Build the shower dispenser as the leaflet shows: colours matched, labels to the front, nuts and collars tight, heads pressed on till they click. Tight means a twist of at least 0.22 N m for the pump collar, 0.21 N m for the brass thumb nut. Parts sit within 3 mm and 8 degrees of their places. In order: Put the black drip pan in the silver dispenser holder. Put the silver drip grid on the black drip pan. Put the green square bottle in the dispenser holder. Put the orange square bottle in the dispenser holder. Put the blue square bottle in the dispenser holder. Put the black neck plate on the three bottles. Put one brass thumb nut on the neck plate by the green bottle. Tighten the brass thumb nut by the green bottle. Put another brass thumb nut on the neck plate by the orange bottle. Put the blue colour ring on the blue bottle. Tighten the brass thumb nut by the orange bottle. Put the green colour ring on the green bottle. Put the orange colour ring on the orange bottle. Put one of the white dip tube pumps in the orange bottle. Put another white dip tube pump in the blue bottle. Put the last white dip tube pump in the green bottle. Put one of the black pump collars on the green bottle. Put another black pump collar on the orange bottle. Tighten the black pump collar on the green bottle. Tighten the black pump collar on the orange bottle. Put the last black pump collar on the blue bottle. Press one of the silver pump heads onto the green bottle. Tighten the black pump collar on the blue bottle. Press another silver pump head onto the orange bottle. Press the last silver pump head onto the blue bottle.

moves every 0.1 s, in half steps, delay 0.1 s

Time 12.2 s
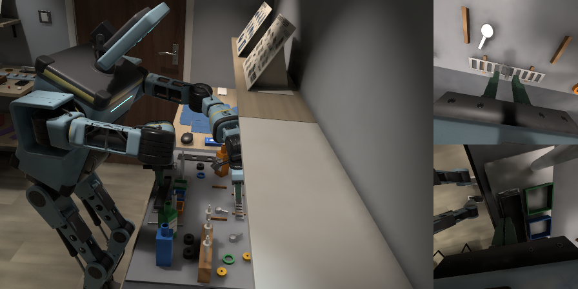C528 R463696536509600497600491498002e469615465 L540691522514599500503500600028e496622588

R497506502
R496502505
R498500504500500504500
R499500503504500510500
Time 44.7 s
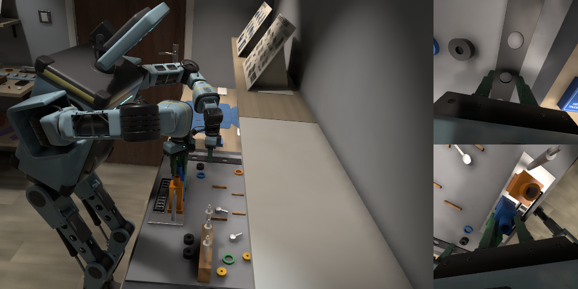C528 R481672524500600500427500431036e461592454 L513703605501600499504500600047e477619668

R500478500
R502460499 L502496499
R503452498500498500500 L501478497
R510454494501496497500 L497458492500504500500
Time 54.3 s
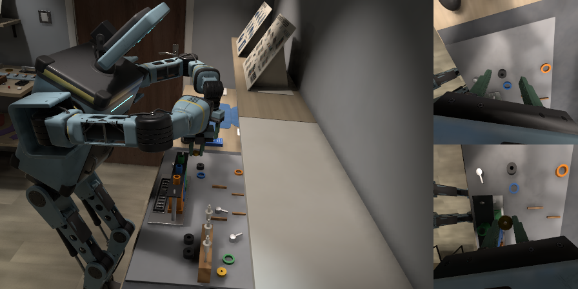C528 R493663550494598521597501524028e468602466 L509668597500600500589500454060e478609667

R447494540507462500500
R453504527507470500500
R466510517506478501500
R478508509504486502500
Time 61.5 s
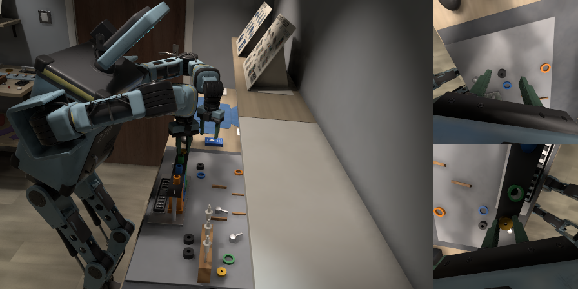C528 R482669557500600500404500472028e466586487 L509668596500600500589500454060e478609667

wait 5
R500496500
hold
hold
R500496500499500498515
R500496500499500498512
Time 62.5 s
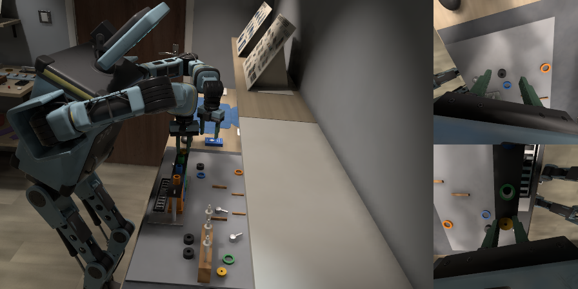C528 R482669557500600499403500477028e466585487 L509668596500600500589500454060e478609667

hold
hold
R500502500500482500500
R500502500500438500500
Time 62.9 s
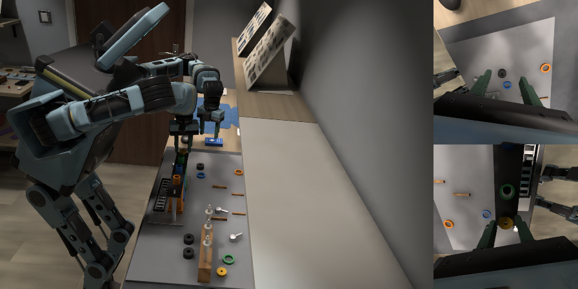C528 R482669557501600499403501475040e466585487 L509668596500600500589500454060e478609667

R500500500500402500500
R500500500498388501500
R500500500498386501500
R500500500500386500500
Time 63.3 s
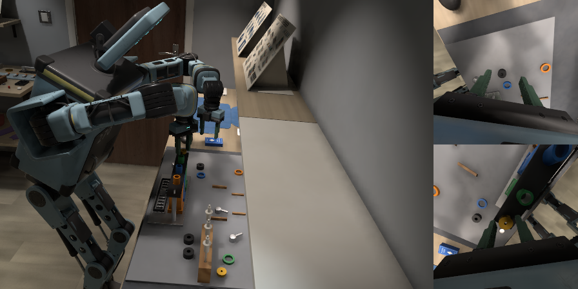C528 R482669557501600499444500417040e468591485 L509668596500600500589500454060e478609667

R500502500500384500500
R500502500498384501500
R500500500498386501500
R500500500500386500500
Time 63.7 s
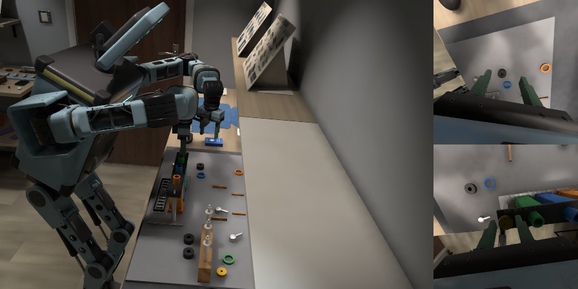C528 R482669557501600499529499404040e469596483 L509668596500600500589500454060e478609667

R500500500500386500500e502510496
R500500500500386500500
R500500500500386500500
R500500500498386501500
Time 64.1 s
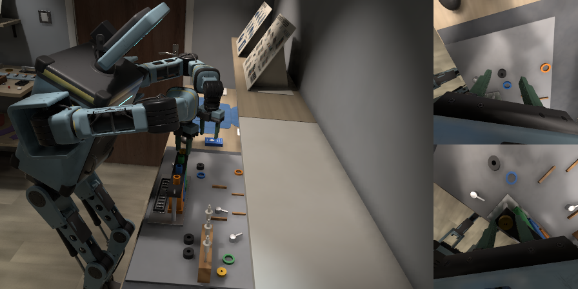C528 R482669557501600500592499460040e470600482 L509668596500600500589500454060e478610667

R500500500498386501500
R500502500500386500500
R500500500500386500500e501508497
R499500498500386500500
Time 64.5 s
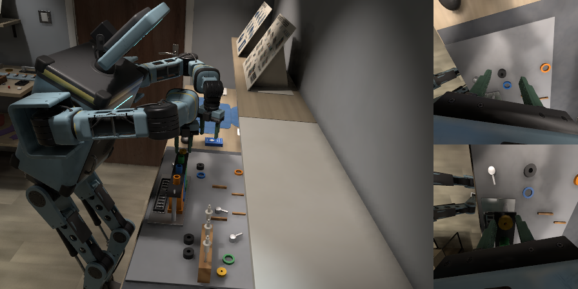C528 R482669557501600500590499544040e471603481 L509668596500600500589500454060e478609667

R500500500500386500500
R500502500498386501500
R500500500498386501500
R500500500500386500500
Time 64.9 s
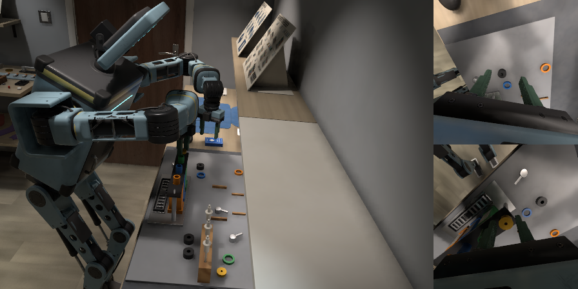C528 R482669557501600499524500597040e471606481 L509668596500600500589500454060e478609667

R500500500500386500500
R500500500498384501500e500500500
R500500500498402501460
R500500500500448500500
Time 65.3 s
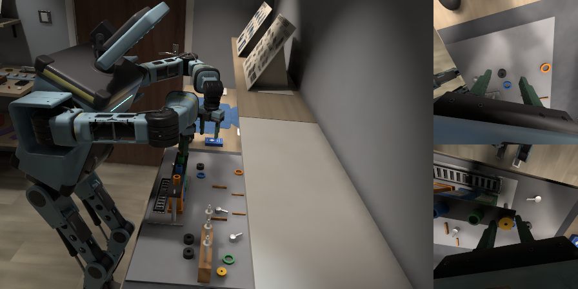C528 R482669557501600499442501581039e471607481 L509668596500600500589500454060e478609667

hold
R500500500
R500500500500518500500
R500500500500560500500
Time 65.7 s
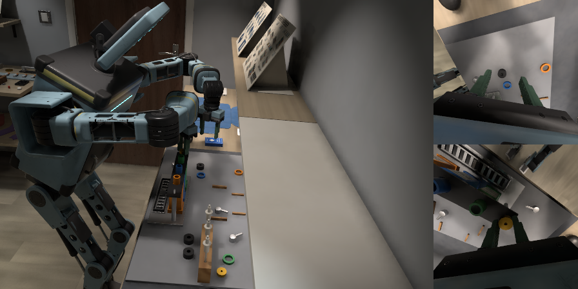C528 R482669557501600500433501574028e471607481 L509668596500600500589500454060e478609667

R500500500500594500500
R500500500500606500500
R500500500502608499500
R500500500502608499500
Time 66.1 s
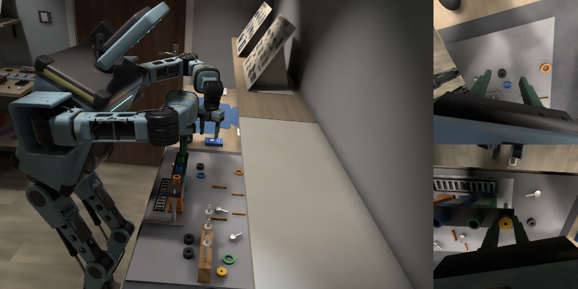C528 R482669557501600499496501600028e471606481 L509668596500600500589500454060e478609667

R500500500500608500500e498486501
R500500500500608500500
R500500500502608499500
R500500500502608499500
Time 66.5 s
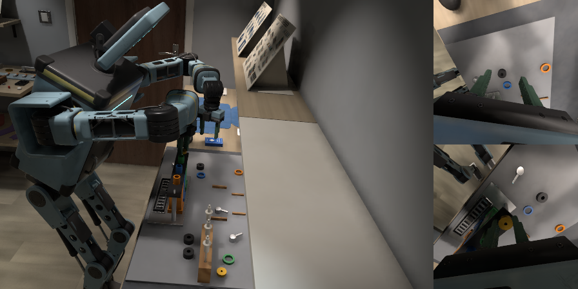C528 R482669557501600499570500571028e471604481 L509668596500600500589500454060e478609667

R500500500502608499500e498484504
R500500500499608498500
R500500500499608498500
R500500500502608499500
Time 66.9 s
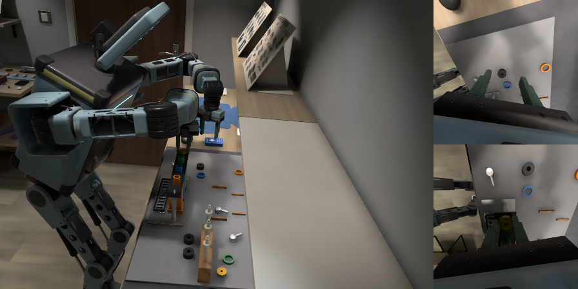C528 R482669557500600499600499497028e470601482 L509668596500600500589500454060e478609667

R500500500502608499500
R500500500499608498500e496480505
R500500500500608500500
R500500500500608500500
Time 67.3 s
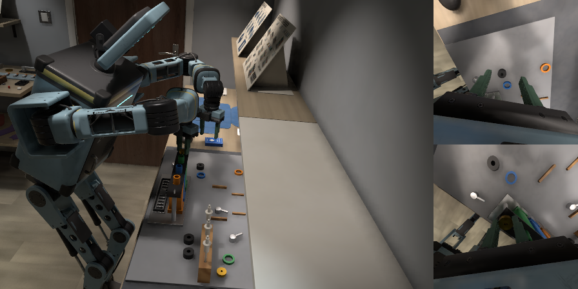C528 R482669557501600500565499424028e470598482 L509668596500600500589500454060e478609667

R500500500500608500500
R500500500502608499500e494474506
R500500500499608498500
R500500500500608500500
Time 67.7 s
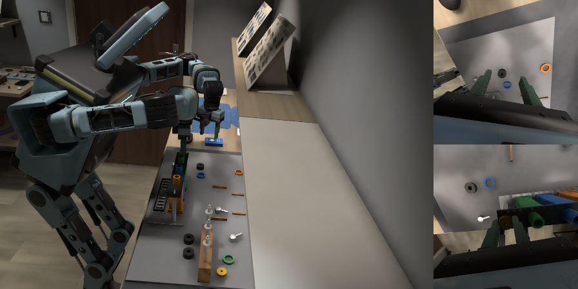C528 R482669557501600500489500401028e469593484 L509668596500600500589500454060e478610667

R500500500502608499500
R500500500500608500500
R500500500502606499500
R500500500502608499500
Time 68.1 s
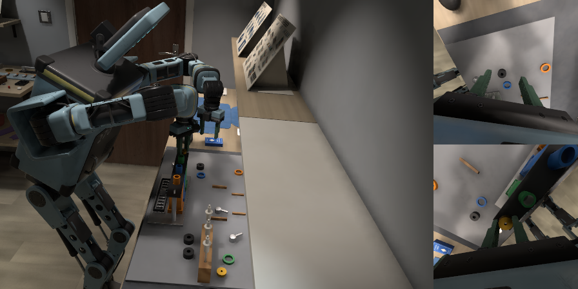C528 R482669557501600499420500441028e467588486 L509668596500600500589500454060e478609667

R500500500500590500500
R500498500500548500500
hold
R500498500500502500500
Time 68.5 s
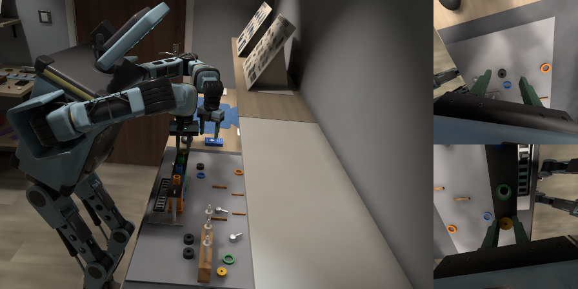C528 R482669557501600499401501488028e466586487 L509668596500600500589500454060e478609667

hold
hold
R500498500500500500515
R500498500500500500512
hold
